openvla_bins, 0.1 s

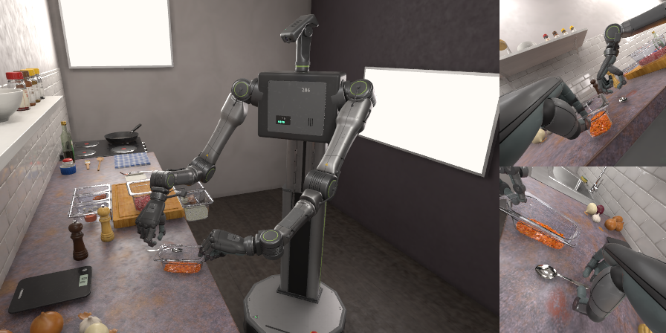R -358 295 1306, 0 95 31, -27 30 -91, 10, tips 21 36 128, 21 76 129, 8 52 88, -12 48 79, -25 46 71. L -158 306 1165, -70 63 33, 71 68 18, 0, tips 18 -45 147, 19 -65 149, 7 -53 74, -12 -51 67, -26 -50 60. Camera 722, 0 -95 -32

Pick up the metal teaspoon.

127 129 127 128 120 125 23 128 128 128 128 128 128 128 128 128 128 128 128 128 128 128 128 128 128 128 128 128 0 128 128 128 128 128 128 128 128 128 128 128 128 128 128 128
